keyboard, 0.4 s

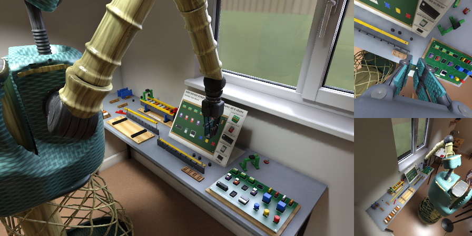R 145 546 901, 0 100 0, 78 0 -63, 14. Base. Camera 1515, 0 47 88, 100 1 0

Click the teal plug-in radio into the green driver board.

> d25 f25 s41 e2 x14
